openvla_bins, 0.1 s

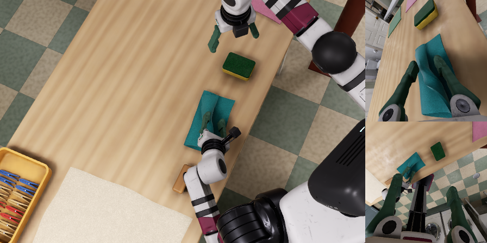R 130 -210 1129, 7 33 94, 94 -33 4, 100. L 98 -2 1382, 7 -65 76, 86 43 29, 36. Camera 2216, -7 -33 -94

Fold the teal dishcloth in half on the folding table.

128 128 128 128 128 128 255 133 129 125 128 128 128 154
